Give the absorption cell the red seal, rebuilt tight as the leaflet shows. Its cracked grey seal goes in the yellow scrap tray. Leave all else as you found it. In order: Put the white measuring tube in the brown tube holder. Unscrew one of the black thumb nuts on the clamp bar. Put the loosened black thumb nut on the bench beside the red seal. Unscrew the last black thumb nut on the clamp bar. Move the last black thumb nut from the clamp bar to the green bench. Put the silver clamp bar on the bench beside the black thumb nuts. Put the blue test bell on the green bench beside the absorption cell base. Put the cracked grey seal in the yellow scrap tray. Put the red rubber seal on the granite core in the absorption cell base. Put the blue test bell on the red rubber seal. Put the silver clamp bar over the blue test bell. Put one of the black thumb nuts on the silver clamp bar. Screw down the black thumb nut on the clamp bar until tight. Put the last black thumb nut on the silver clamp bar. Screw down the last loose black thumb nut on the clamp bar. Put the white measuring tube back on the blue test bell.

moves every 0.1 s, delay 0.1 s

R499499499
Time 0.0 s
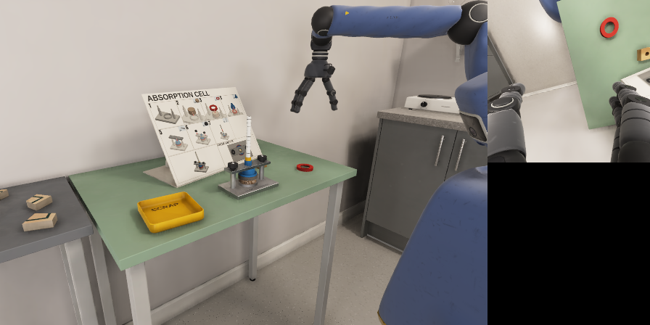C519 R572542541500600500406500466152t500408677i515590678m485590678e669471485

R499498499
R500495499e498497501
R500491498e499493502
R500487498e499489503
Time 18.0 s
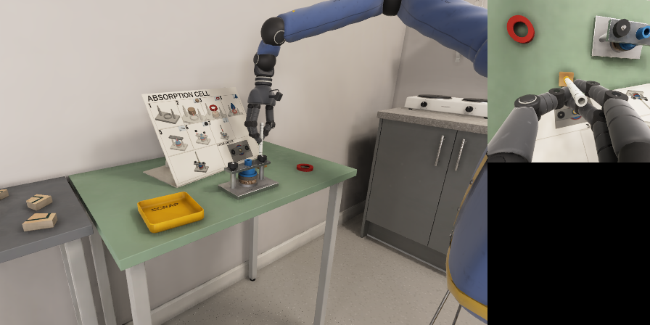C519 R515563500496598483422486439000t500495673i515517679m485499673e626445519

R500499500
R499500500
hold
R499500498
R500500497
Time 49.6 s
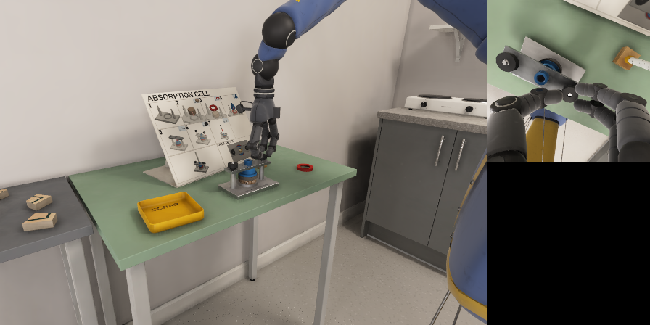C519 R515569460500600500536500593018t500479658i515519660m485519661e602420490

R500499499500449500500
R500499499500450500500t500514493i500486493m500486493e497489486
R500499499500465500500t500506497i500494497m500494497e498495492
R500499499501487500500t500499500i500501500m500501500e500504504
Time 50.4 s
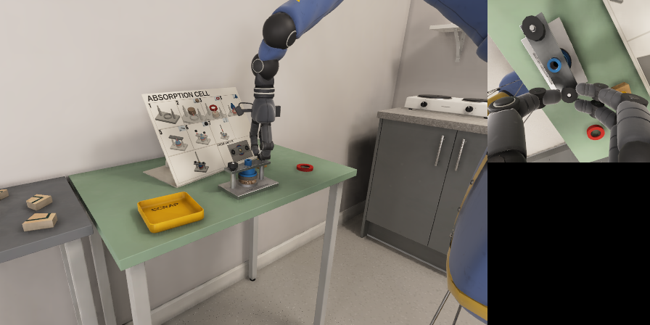C519 R515569460500600500494500600023t500476658i515521660m485522661e602417487

R499498498501553500500t500498500i500503500
R499499499500552500500m500501499e501516516
R500500499500553500500
R500499499500552500500
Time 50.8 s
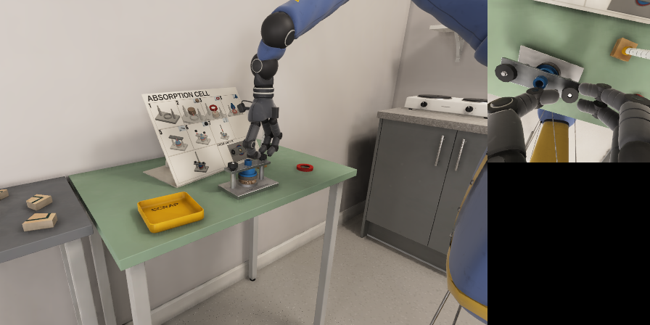C519 R514568460500600500558500582029t500473658i515525661m485525661e602423493

R500499499500553500500e501516514
R500499500500553500500
R499499499500552500500
R500499500501551500500e499516511
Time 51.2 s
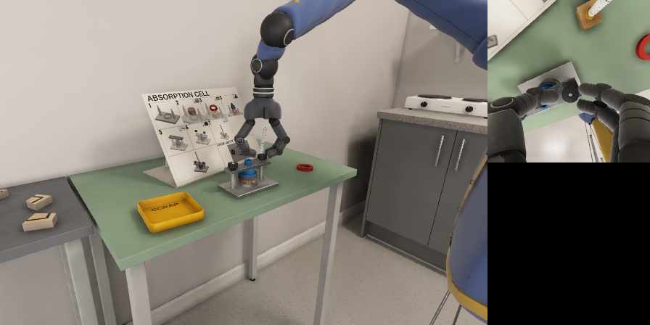C519 R514568460500600500600500510029t500473658i515525661m485525660e604429499

R500499500501550500500
R501499499500550500500e501514510
R501499499500550500500
R501499499500550500500e501514510
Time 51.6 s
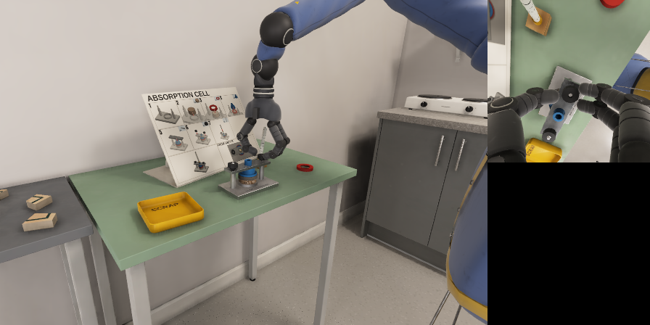C519 R514569461500600500581500441029t500473658i515525661m485525660e604435504

R501499499500551500500
R501499499500550500500e501514510
R501499499500550500500
R501499499500550500500e500514508
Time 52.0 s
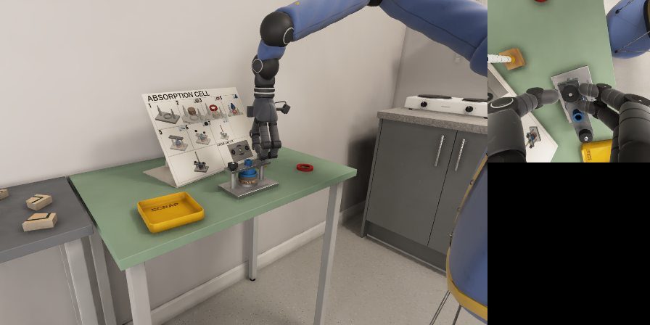C519 R515569461500600500521500402029t500473658i515525661m485525660e605440508

R501499499500550500500
R501499498500550500500e500513507
R501499498500550500500
R501499498500550500500e500512507
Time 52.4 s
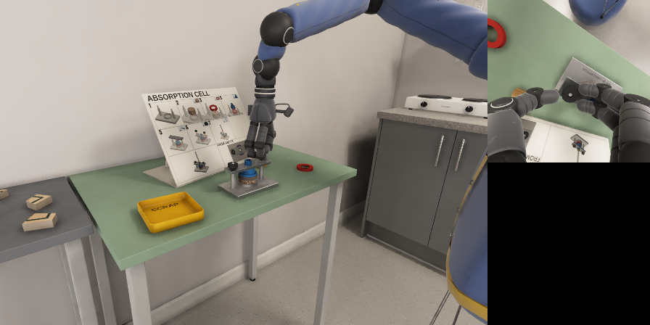C519 R515569461500600500451500413029t500473658i515525661m485525660e605446511

R501499498499550500500
R501499498500550500500e499512506
R500499498500550500500
R500499497500551500500e498512505
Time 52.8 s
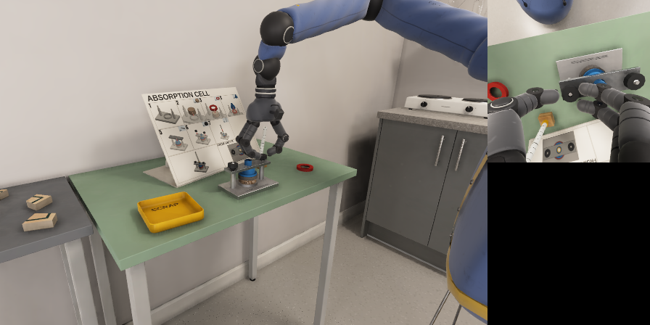C519 R516569461500600500406500467029t500473658i515525661m485525660e605450513

R500499497500551500500
R500498498500542500500t500506500i500494499m500495500e499507502
R500499498500524500500e500499499
R499499499500510500500
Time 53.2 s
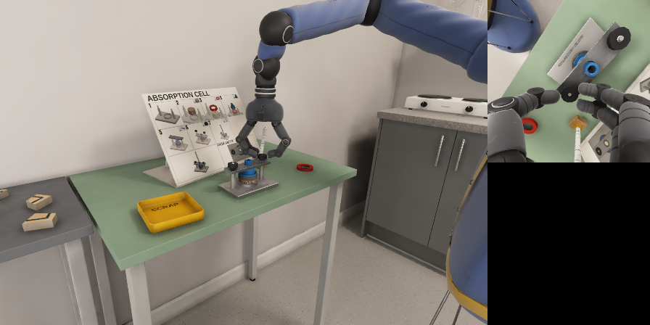C519 R515569460500600500405500531025t500476658i515523660m485523660e605454515

Rt500498500i500495500m500495500
R500499499t500498500i500500501m500500501
Rt500501498i500499499m500499499e500498499
Rt500503499i500499499m500499499
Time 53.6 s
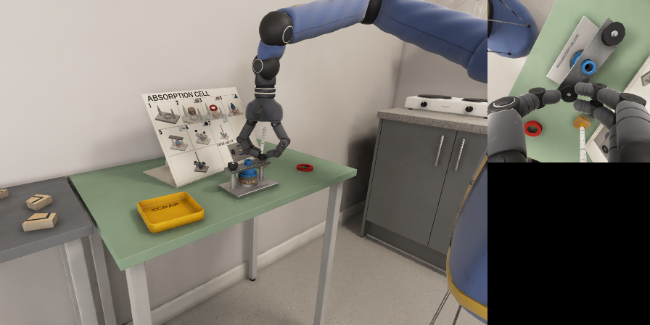C519 R515569460500600500406500535021t500476659i515519660m485519660e605453514

Rt500505499i500497499m500497499
R500499499500491500500t500504499i500496499m500497499
R500499499500472500500t500504499m500496499
R500499499500457500500t500505498i500494498m500495498e501493497
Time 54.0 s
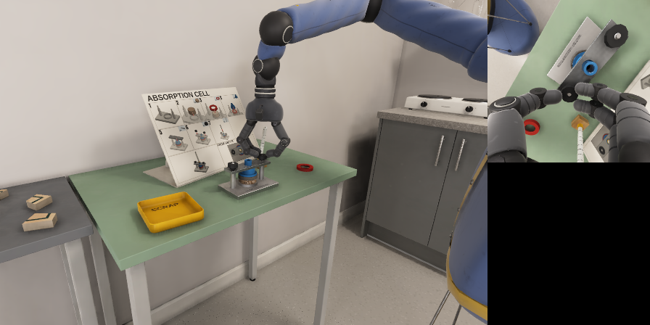C519 R515569460500600500403500526018t500478658i515519660m485519660e605452514

R500499499500451500500
R500499499500451500500t500506497i500494497e501490495
R500499499500451500500t500507497i500493497m500494497
R500498499501450500500
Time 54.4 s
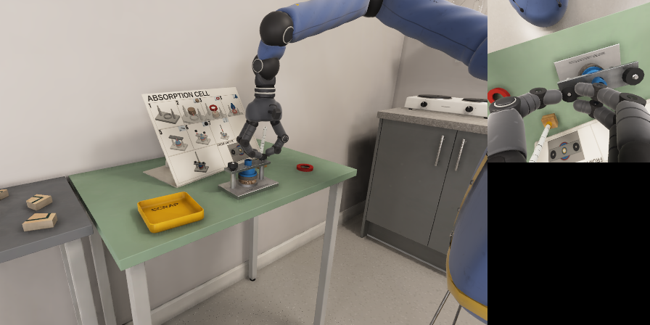C519 R515568461500600499409500458018t500478658i515519660m485519660e605448512

R500498499501450500500m500493497e500490495
R500498500500450500500t500508496i500492496
R500498500500451500500e500488493
R500498500500451500500t500509496i500491495m500492496
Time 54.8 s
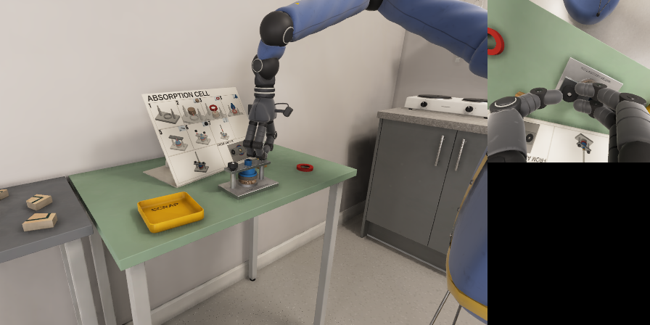C519 R515568461500600500459500409018t500478658i515519661m485519660e605443509

R499498500501450500500e499488492
R499498500500450500500i500490495m500491496
R499498499500449500500e499488492
R499498499500449500500t500510495i500489494m500490495
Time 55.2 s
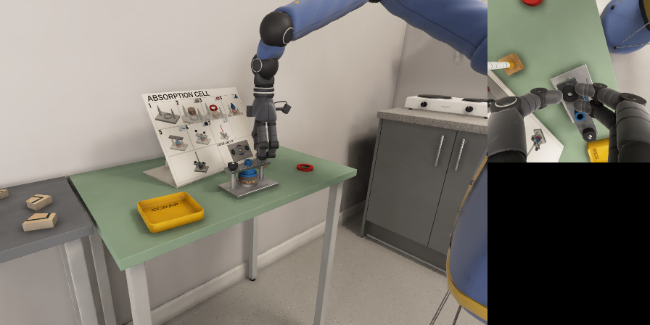C519 R515568461500600499530499405018t500479658i515519661m485519660e605438506

R499498499501448501500e499486490
R499498499500448500500t500511494i500488494m500489494
R499498499500448500500e498487489
R499498499500448500500
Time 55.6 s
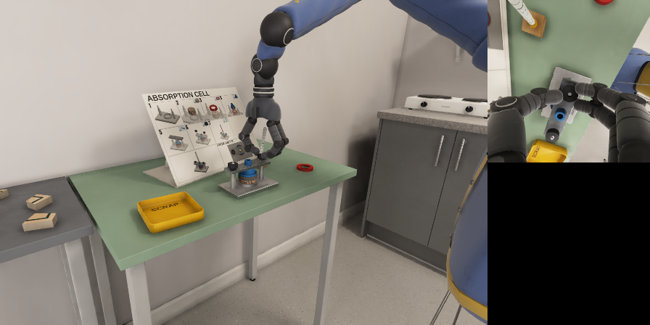C519 R514568460501600500587499450018t500479658i515519661m485519661e604432502

R500498498501450501500t500512493i500487493m500487493e498486488
R500497498501456500500i500486493
R500497498500462500500t500513493e499499499
R500498499500465500500m500487493e501509508
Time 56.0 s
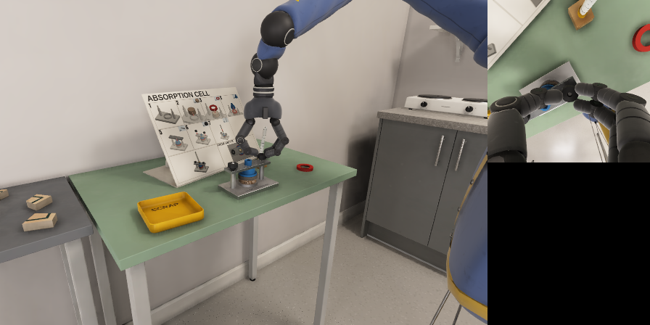C519 R514568460500600500600500509018t500479658i515519661m485519660e603426496

R500499499500466500500t500514492i500485492m500486492
R500499499500467500500
R500499498500467500500
R500498498500466500500e501500501
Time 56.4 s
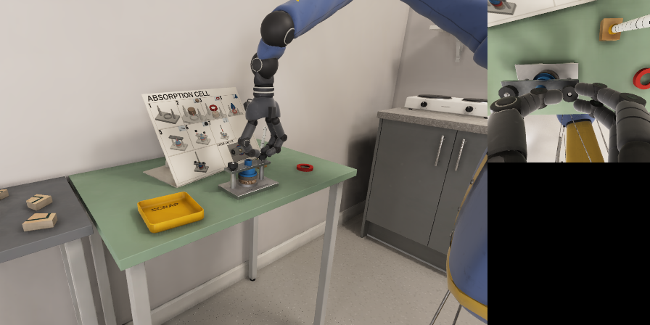C519 R515568460500600500583500556018t500479658i515519661m485519660e603427497

R501498499500468500500t500516491i500484491m500485492e502507506
R501498499500480500500
hold
hold
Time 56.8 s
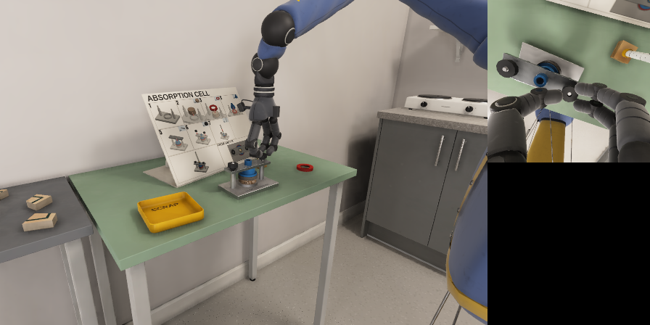C519 R515568460500600500553500585017t500479659i515519661m485519660e604428497

hold
hold
R500499499
Rt500515491
R500499500
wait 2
R500493499
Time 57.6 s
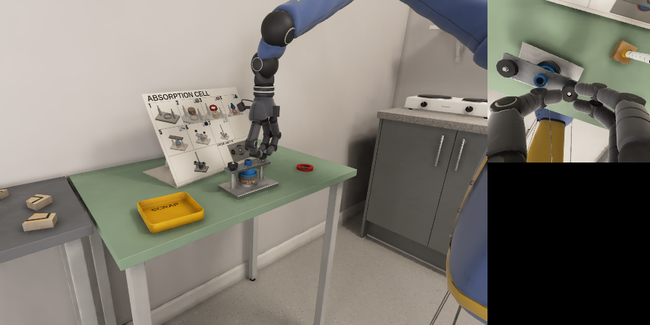C519 R515568460500600500553500585017t500479659i515519661m485519660e604427497

R501486499500501500500
R505477499500507500500m500486492
R511474501501516500500i500485492
R525480504500527500500
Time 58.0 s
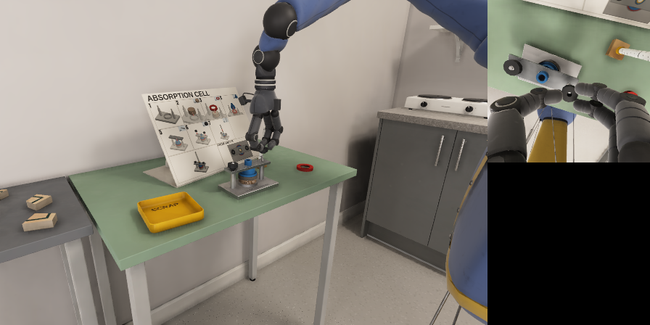C519 R516561460500600500559500581017t500479659i515519661m485519660e607425497

R539490508500535500500e537503522
R550497512500541500500e545507526
R555499513500545500500e549509526
R557500513500546500500e553511526
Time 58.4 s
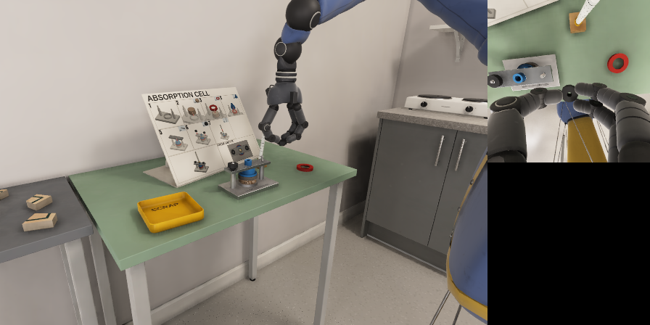C519 R533558465499600500591501541017t500479659i515519661m485519660e622425504

R555501514500546499500e552512523
R550509511500544499500e544516521
R542519508500542499500e532521519
R527535505500543499500e511527519
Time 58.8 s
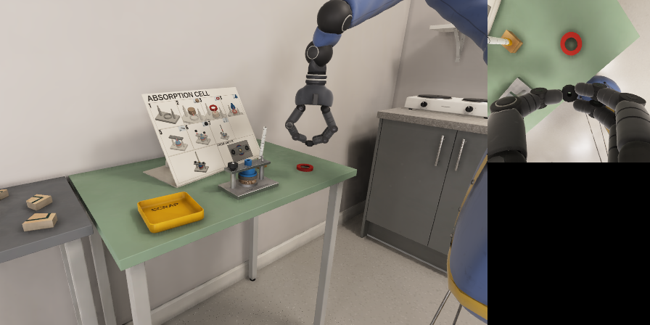C519 R555561470498600500597502477017t500479659i515519661m485519660e643430514

R512548503500543499500e493533519
R503551500500537499500e482534517
R501546499500529499500e482532514
R501532498500516500500e489527512
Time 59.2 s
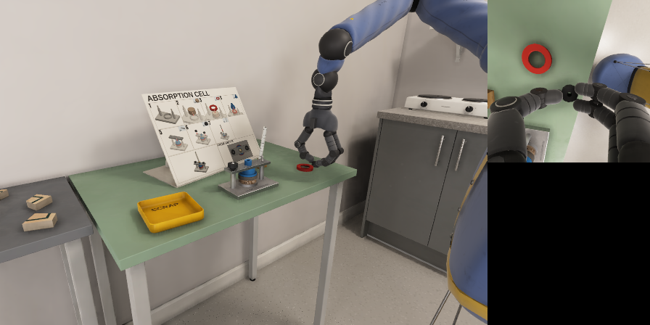C519 R560580471500600500570500428017t500479659i515519661m485519660e643442521

R501519498t500511494i500489494m500490495e496523510
R500507499t500504498i500496498m500496498e500515507
R500502499t500499500i500501500m500501500
Rt500498500i500502500m500502500
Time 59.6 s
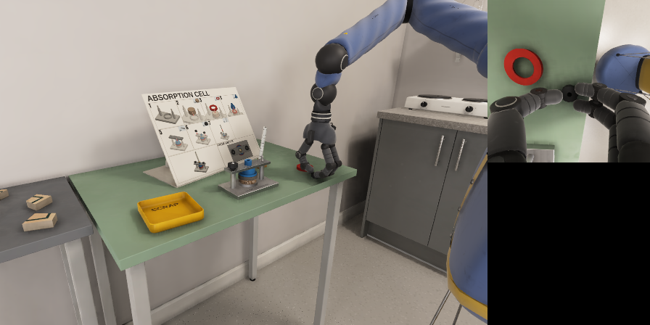C519 R560587472500600500563500422018t500479659i515519661m485519660e639450525

R500500499500500500500t500496500i500504500m500504500
R500500499t500495500i500505500m500505500
Rt500493500i500508500m500507500
Rt500495500i500506500m500506500
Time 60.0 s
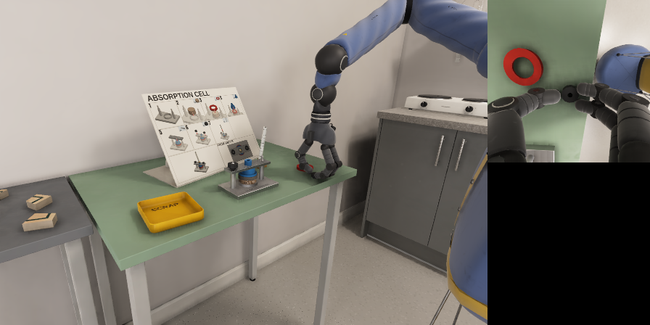C519 R560588472500600500563500422026t500474659i515523661m485523660e639451525

Ri500504499
Ri500501499
hold
Rt500501500
Rt500501500
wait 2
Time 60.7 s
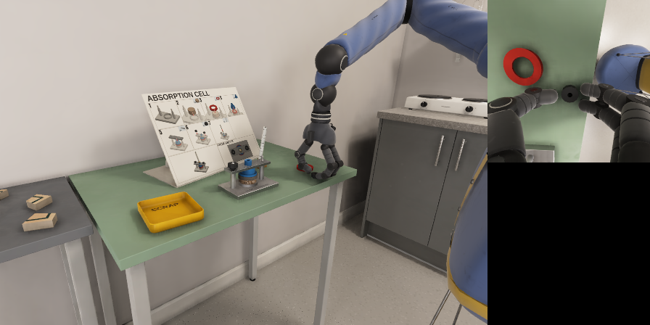C519 R560588471500600500563500422034t500471659i515528660m485528660e639451525

R499486499
R499471499m500499500
R499455498500502500500t500503499i500497499m500497499e518476491
R498446497500507500500t500501500i500499500m500499500e520471488
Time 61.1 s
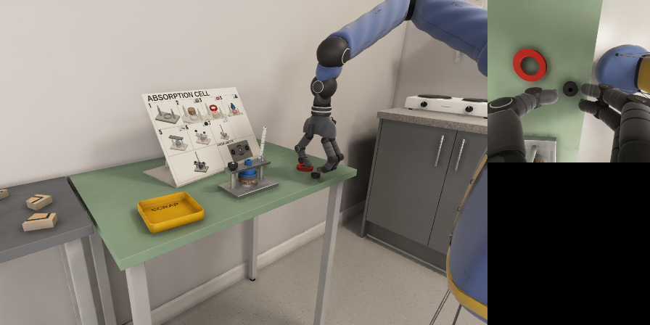C519 R560580472500600500563500422034t500471659i515528660m485527660e642448524

R490447495500522500500t500504499i500496499m500496499e510474487
R480455491500537500500t500500501i500500501m500500501e495480487
R468471486500545499500m500501500e475487488
R459486481500545499500m500501500e460495489
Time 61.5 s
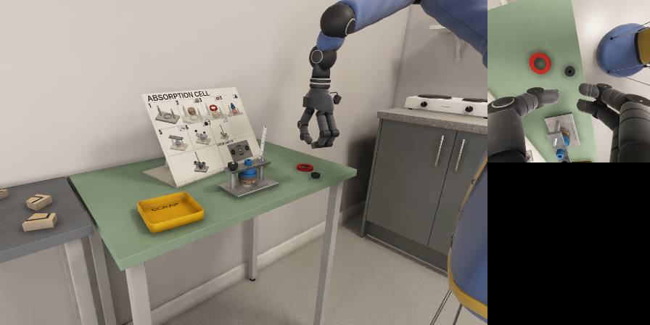C519 R556562470499600500538501407029t500474658i515525659m485525660e645437519

R454495478500545499500t500499500e452501489
R453499477500546500500e451505489
R453500477500547501500e453508489
R453501478500548501500e453510489
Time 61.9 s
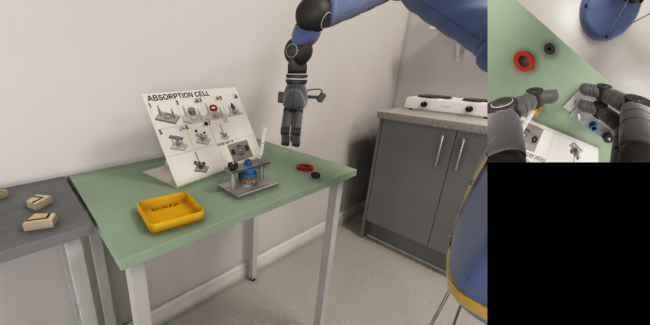C519 R535559461501600500465501406031t500472659i515526660m485526660e626435513

R452500478500547501500e454512488
R451500477500548501500e454513486
R451501476500549501500e454515484
R450500475500551501500e455516483
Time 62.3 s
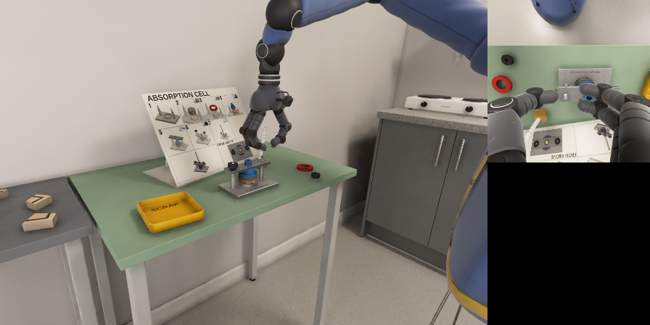C519 R515559452501600500413501450031t500472659i515526660m485526660e606439507

R452502477500550501500e457518483
R459509480501545501500e461522486
R470517486501536501500e469525492
R484522492500520501500e482522499
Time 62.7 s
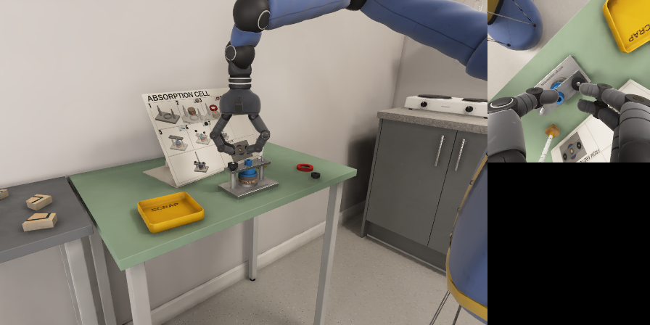C519 R497562444501600500401501516031t500472659i515526660m485526660e587445499

R495522497500507501500t500506500i500494500m500494500
R500513499t500501500i500499500m500499500
R501504499t500507497i500494497m500495498
R500499499t500503500i500495500m500496500
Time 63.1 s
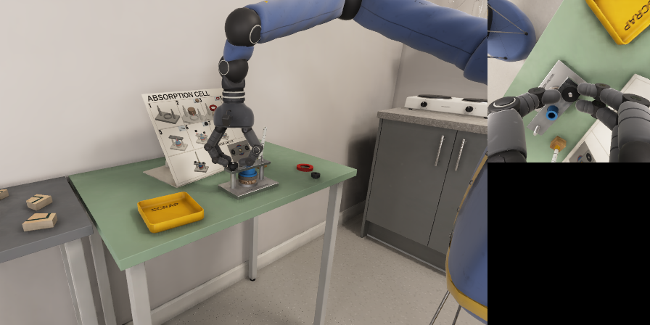C519 R494570443501600500404501527025t500475659i515523660m485523660e581452499

Ri500495500
Rt500502501i500501501m500496501
Rt500499501m500501501
Rt500506496i500493497m500494497
Rt500513492i500486494m500488494
R500500499500494500500t500512493i500487494
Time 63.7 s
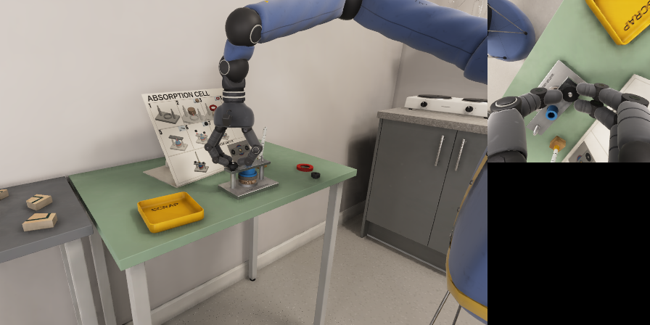C519 R494570443500600500404500527019t500479658i515521660m485520660e582452499

R500499499500476500500t500512494i500487495m500489495
R500499499500458500500t500515492i500485493m500487493e501489494
R500499499501450500500t500517490i500483492m500485492
R500499499501448500500t500520488i500481490m500483490e501485492
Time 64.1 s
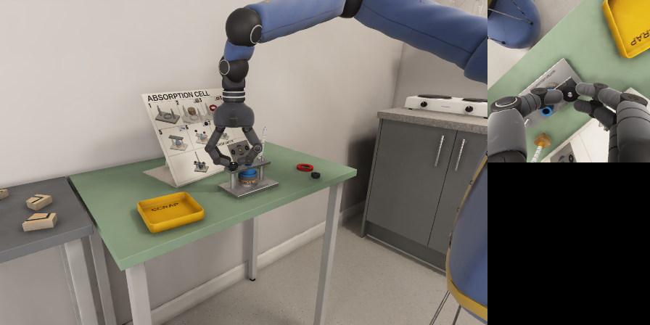C519 R494569443500600500400500496018t500479658i515520660m485519660e582450498

R500499499500448500500t500521487i500480489m500482489
R500499500500448500500e501485491
R500500499500449500500
R500500499501449500500e499484488
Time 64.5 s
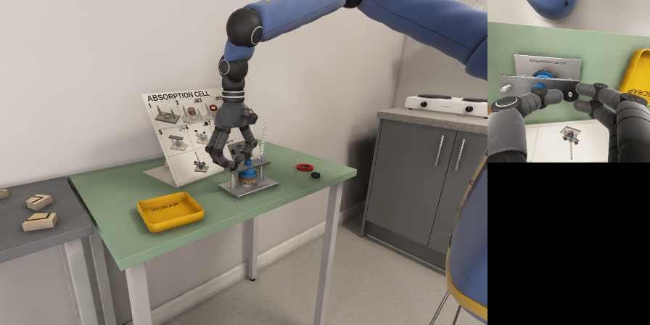C519 R493569443500600500429500429018t500480658i515521660m485519660e582443494

R500500499500449500500
R500499499500448500500e500485488
R500499499500448500500
R500499498501449501500e499484486
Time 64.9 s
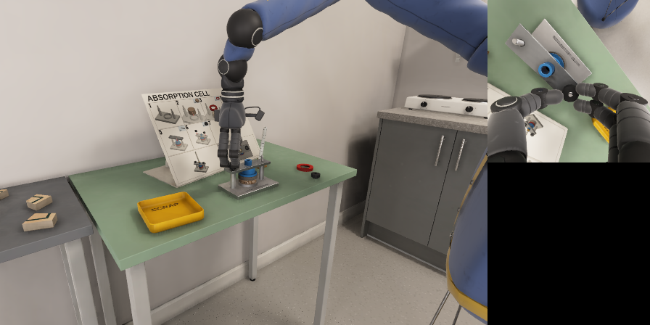C519 R493569444500600500496500400018t500480658i515521660m485519660e582436489

R500499498500449501500
R500499498500449500500e499484485
R501499499500448500500
R501499499501447500500e498484482
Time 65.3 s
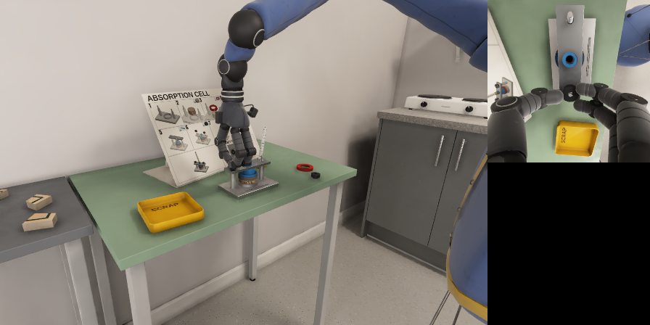C519 R492569443500600500564500423018t500480658i515521660m485519660e582429483

R501499499501446500500
R501499499500446500500e497485480
R501499499500447500500
R501499499500447500500
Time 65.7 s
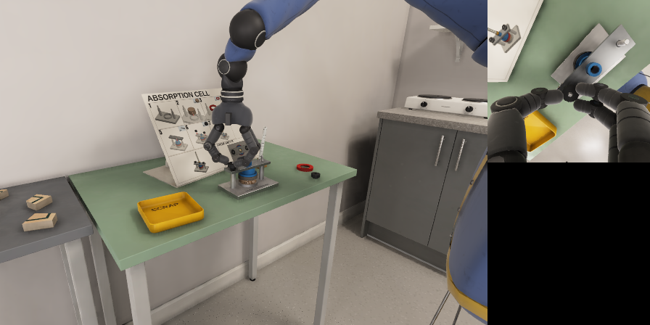C519 R492569443500600500599500490018t500480658i515520660m485519660e582422474

R501499499501446500500e497486478
R501499500501446500500
R501499500500446500500e496486475
R501499500500446500500
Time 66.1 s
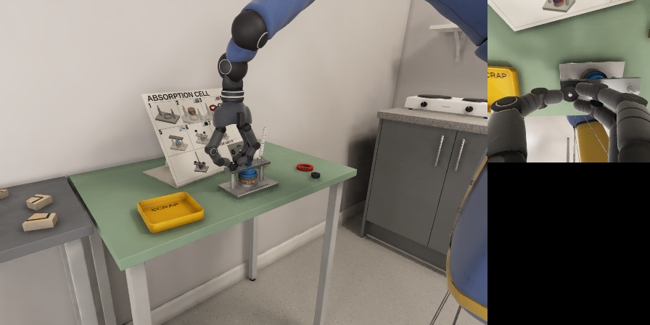C519 R493569442499600500578500562018t500480658i515520660m485519660e581415465

R501499500500446500500
R501499500501446500500e495489474
R501499500501446500500
R500499500501446500500e494491472
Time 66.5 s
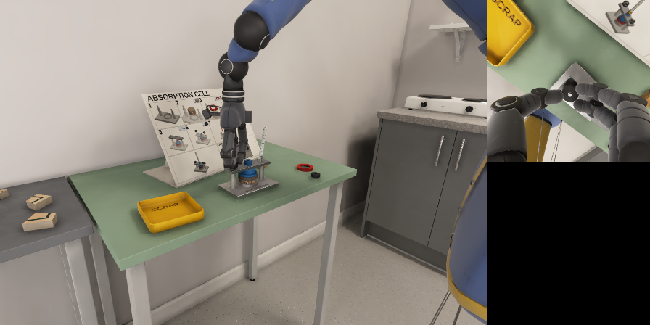C519 R493569442500600500512500599018t500480658i515520660m485519660e580409455

R500499500500458500500t500511494i500489494m500490495
R500499500500480500500t500499500i500499500m500499500e497501496
R499499499500507500500t500498500i500501500m500502500e500512526
R499499499500532500500t500497500i500503500m500503500e504527555
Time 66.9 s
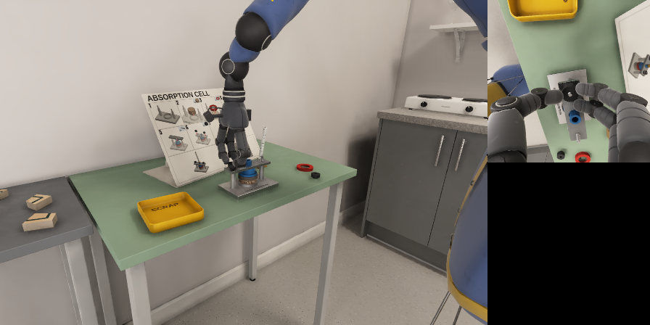C519 R494569442500600500457500590018t500480658i515520661m485519660e579406448

R499499499500548500500t500496500i500505500m500505500e504530555
R500499500500553500500t500496500m500505500
R499497498501553500500
R499498497501552500500
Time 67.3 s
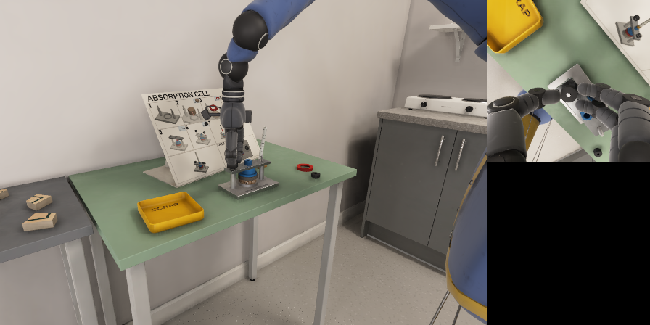C519 R493569443499600499513501599026t500475658i515524661m485523661e582416467

R499499497500553500500e498518520
R500499499500552500500
R500499500500553500500
R500499500500552500500e498519518
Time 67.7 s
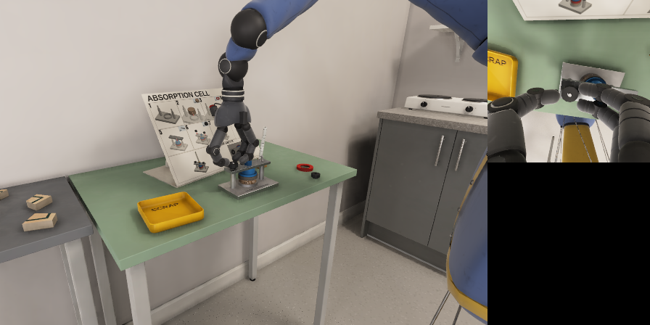C519 R493569442499600500578501563028t500474658i515525661m485525661e582422475

R500500500500552500500
R499499499500552500500
R500499499500553500500e497519515
R500499499500553499500
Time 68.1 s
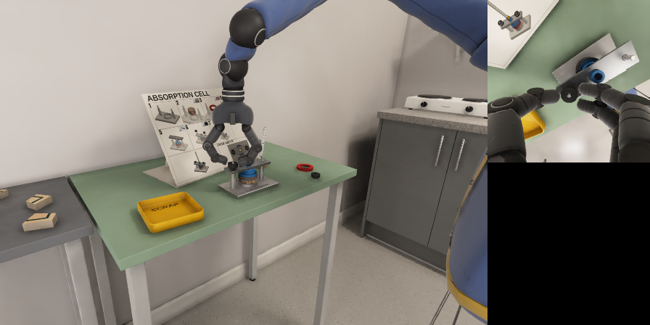C519 R493569443499600500600501493028t500474658i515525661m485525661e583430484

R500499499500552500500
R501500499500552500500e499519514
R501499499500552500500
R501499499500552500500
